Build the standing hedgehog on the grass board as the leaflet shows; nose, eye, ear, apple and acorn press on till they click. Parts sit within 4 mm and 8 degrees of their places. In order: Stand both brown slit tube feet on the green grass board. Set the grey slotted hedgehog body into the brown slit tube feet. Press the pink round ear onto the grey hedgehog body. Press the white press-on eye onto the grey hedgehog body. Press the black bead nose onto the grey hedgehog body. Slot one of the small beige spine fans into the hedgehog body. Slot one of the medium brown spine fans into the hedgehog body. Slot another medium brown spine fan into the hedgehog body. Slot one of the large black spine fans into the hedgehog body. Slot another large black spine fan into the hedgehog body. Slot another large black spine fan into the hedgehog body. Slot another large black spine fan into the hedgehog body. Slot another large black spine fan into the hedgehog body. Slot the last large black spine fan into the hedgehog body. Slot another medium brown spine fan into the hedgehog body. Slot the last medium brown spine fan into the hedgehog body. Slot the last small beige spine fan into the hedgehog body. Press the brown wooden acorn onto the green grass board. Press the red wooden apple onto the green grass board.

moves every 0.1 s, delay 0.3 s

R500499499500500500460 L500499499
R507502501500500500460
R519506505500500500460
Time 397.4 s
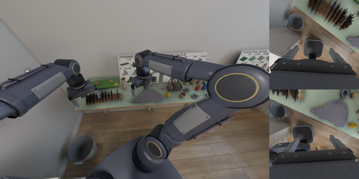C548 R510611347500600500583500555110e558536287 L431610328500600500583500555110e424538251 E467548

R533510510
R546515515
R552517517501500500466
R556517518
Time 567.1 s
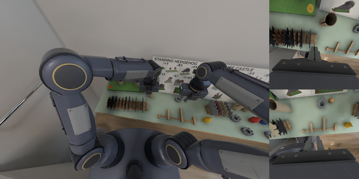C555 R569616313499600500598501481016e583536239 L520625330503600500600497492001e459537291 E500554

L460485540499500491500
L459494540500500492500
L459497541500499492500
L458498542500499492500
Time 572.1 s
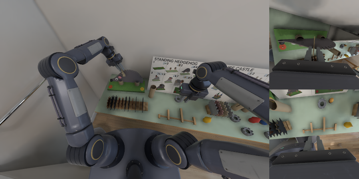C555 R570616313500600500598500481016e583537239 L474624386544590497590456492010e431554313 E500554

L490481498500500501500
L492487495
L493494489500500502500
L490498482501500504500
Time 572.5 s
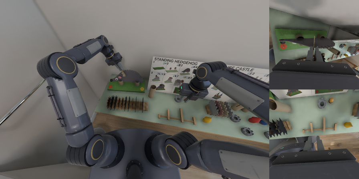C555 R570616313499600500598500481016e583537239 L473621386544590497590456492007e431554312 E500554

L488499476501500506500
L488499472500500506500
L489499474500500505506
L491500480500500504500
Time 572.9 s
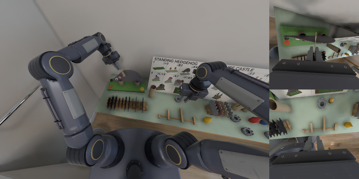C555 R570616313499600500598500481016e583537239 L469618382540592498591460492007e429550308 E500554

L492501482500500504500
L489503476500500506500
L485507466501500508500
L480515455501500511500
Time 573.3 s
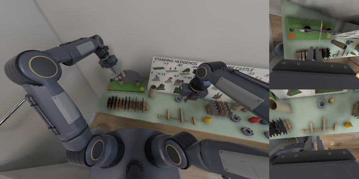C555 R570616313499600500598500481016e583537239 L465618372533594498594467492013e427544299 E500554

L477523451501500512500
L477530450501500513500
L480533455500500512500
L483533460500500511500
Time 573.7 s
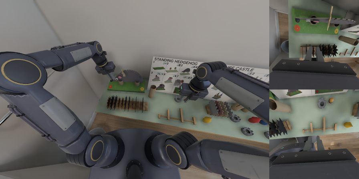C555 R570616313499600500598500481016e583537239 L458622358522598499597478492013e426538287 E500554

L488530469500500508500
L494524484500500504500
L498517494
hold
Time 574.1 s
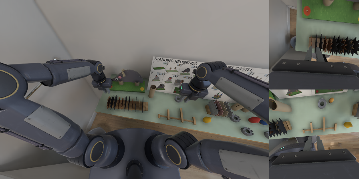C555 R570616313499600500598500481016e583536239 L449636338504600500600497492013e424534276 E500554

L500500499
L500499499
hold
hold
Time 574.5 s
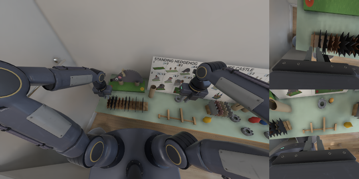C555 R570616313500600500598500481016e583536239 L448644334500600500600500492013e425535278 E500554

hold
L500500499
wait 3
L500510500
L499521500
L499524500
L499520500500500500487
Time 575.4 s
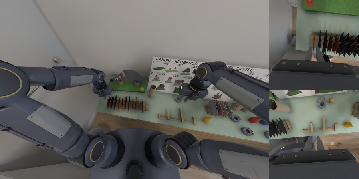C555 R570616313500600500598500481016e583537239 L448644334500600500600500492013e425535278 E500554

L499511499
hold
L500499499
L500497499
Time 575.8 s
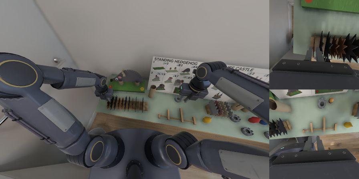C555 R570616313500600500598500481016e583537239 L448654334500600500600500492013e426537286 E500554

L500485499
L499471499
L500459499
L501452500
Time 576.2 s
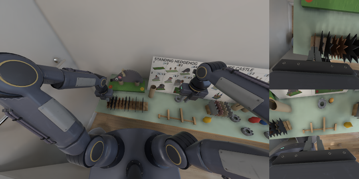C555 R570616313500600500598500481016e583537239 L448653334500600500600500492002e426537286 E500554

L502448503500500498500
L503445506500500496500
L507443510499500494500
L511444517499500493500
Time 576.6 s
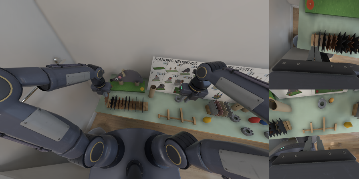C555 R570616313500600500598500481016e583536239 L448634335500600501600500492002e424534274 E500554

L516454531499500491500
L522469545499500491500
L525484555499501491500
L527494558500500491500
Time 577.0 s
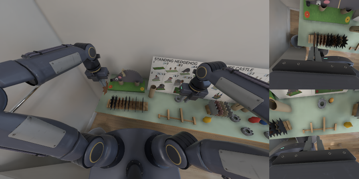C555 R570616313500600500598500481016e583537239 L452610341510600500599490492002e423533268 E500554

L526499559500500492500
L525501557500500492500
L522502547500500493500
L518501536500500495500
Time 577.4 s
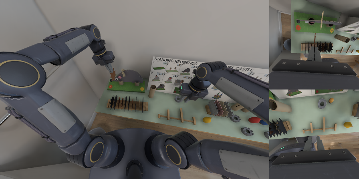C555 R570616313500600500598500481016e583537239 L462603364523597498597477492002e428537287 E500554

L512501522501500497500
L508504511
L506510505500499499500
L506516503500499499500
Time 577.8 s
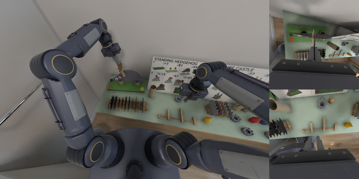C555 R570616313500600500598500481016e583537239 L471604383531595497595469492002e435548307 E500554

L504512502
hold
hold
hold
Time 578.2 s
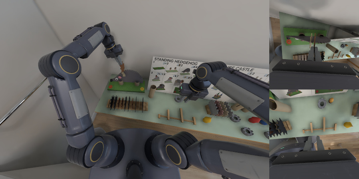C555 R570616313500600500598500481016e583537239 L474609386533595498594467492002e437550310 E500554

hold
L502504499
L503510499
L503512498
L502509499
L501505499
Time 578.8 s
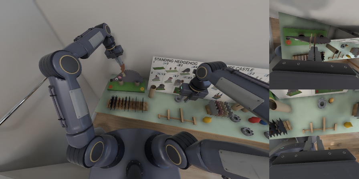C555 R570616313499600500598500481016e583537239 L474610386533595498594467492002e437551311 E500554

hold
hold
hold
hold
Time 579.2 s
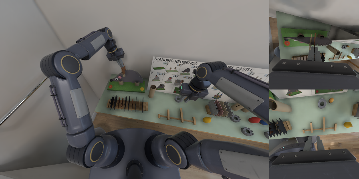C555 R570616313499600500598500481016e583537239 L476614386533595498594467492002e437551311 E500554

hold
L500501499
L501503499
L502504499
L502504499
L502504499
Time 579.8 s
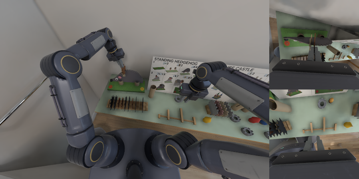C555 R570616313499600500598500481016e583537239 L476615386533595498594467492002e437551311 E500554

L502504499
L502504498
L501504498
L501504499
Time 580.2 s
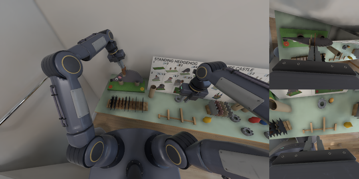C555 R570616313500600500598500481016e583537239 L477617386532595498594468492002e437551312 E500554

L501504499
L502504499
L502504499
hold
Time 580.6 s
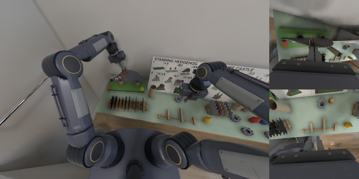C555 R570616313499600500598500481016e583537239 L477619386533595498594467492002e437552312 E500554

hold
L500499499
hold
hold
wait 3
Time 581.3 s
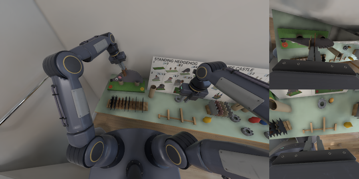C555 R570616313500600500598500481016e583537239 L478620386532595498594467492002e437552312 E500554

L499500499500500500514
L499500499500500500506
hold
L500499499
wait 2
L497493499
L494482499
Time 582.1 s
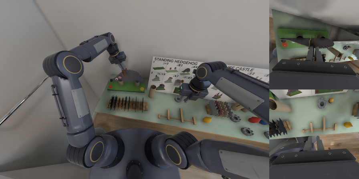C555 R570616313499600500598500481016e583537239 L478620386532595498594467492006e437552312 E500554

L492478498
L494483496
L495489490500501501500
L496495482500501503500
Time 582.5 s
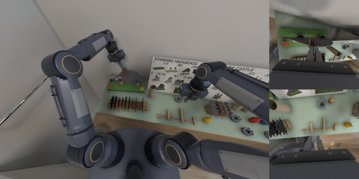C555 R570616313499600500598500481016e583537239 L476615386532595498594468492006e437551312 E500554

L496498475501500504500
L495499471501500504500
L495499472500500504507
L497499480500500503500
